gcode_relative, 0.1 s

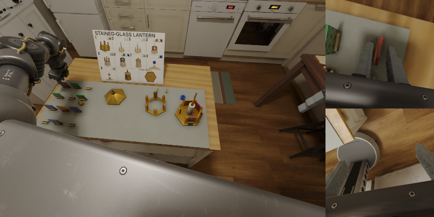R 403 -377 368, 0 0 -100, 0 -100 0, 110. L 499 768 76, -8 46 -88, 99 17 0, 22. Base. Head 15 59. Camera 115 17 685, 49 13 -86, 26 -97 0

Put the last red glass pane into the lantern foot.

T2 G91 G1 X0.5 Y-0.2 Z-3.9
